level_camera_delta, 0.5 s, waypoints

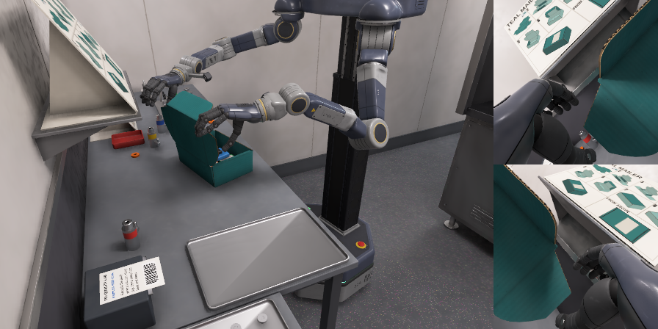R -311 376 1063, -36 76 -54, -27 -64 -72, 70, tips 15 4 124, 21 89 125, 4 89 125, -13 89 122, -27 90 109. L -104 375 795, -61 76 -23, 76 64 10, 70, tips 16 -5 124, 21 -89 126, 4 -89 125, -12 -89 122, -27 -88 110. Base. Camera 570, -2 50 87, 100 4 0

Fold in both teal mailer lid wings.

R474503485494491488501t500500500i500500500m500500500r500500500l500501500 L478506484513512503501t500499500i500501500m500501500r500501500l499496499 B500500500
